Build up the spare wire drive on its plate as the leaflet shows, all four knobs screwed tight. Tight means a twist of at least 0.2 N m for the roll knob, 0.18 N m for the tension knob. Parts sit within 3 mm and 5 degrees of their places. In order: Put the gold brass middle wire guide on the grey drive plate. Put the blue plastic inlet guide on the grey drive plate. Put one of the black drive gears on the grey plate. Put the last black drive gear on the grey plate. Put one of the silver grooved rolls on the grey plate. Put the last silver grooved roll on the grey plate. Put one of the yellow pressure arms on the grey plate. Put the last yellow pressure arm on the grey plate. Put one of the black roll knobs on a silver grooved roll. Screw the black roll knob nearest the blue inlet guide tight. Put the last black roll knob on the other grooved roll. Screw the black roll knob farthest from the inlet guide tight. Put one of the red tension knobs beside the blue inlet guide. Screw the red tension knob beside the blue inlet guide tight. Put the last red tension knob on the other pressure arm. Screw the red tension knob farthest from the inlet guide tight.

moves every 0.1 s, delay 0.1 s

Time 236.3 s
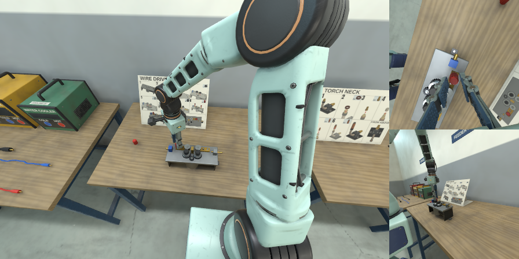C550 R479639348500600500439500579030e527513301

R500500500500446500500e510503507
R499500500500449500500
R499500500500468500500
R501500500500489500500
hold
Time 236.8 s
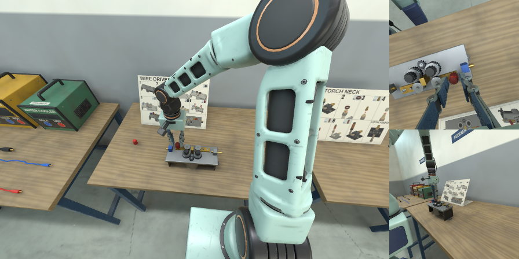C550 R479639348500600500401500511030e533515305

R500500500
R500500500500501500487
R500500500500502500500
R500500500500506500500
R499500500500524500500
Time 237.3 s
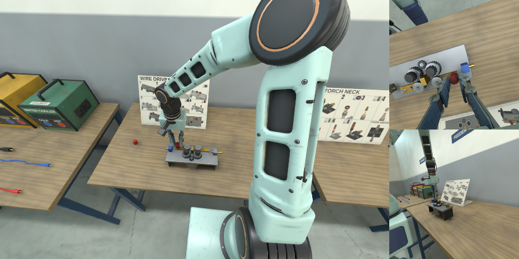C550 R479639348500600500401500513022e533515305

R499500500500544500500
R499500500500552500494
R500500500500553500500
R500500500500540500500
R500500500500525499500
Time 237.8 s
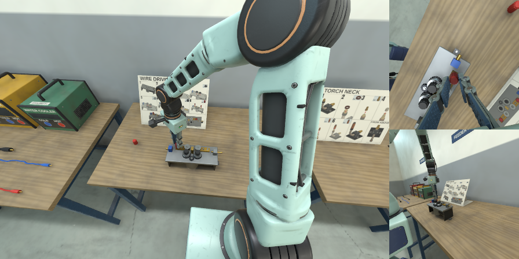C550 R479639348500600500442500581022e528513301

R499500500500519499500
R500500500500518500500
R500500500500517500500
R500500500500520500500
R500500500500533500500
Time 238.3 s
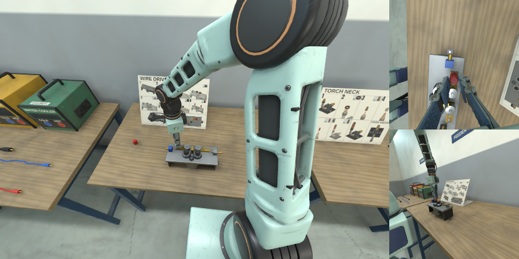C550 R479639348500600500475500597022e525513299

R500500500500547500500
R500500500500553499500
R500500500500551499500
R500500500500538500500
R500500500500525500500
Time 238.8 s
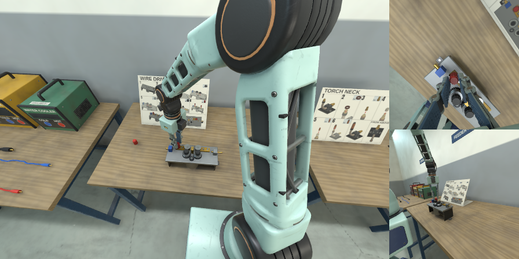C550 R479639348500600500558500581022e520512296

R500500500500519500500
R500500500500518500500
R500500500500518500500
R500500500500518499500
R500500500500518499500
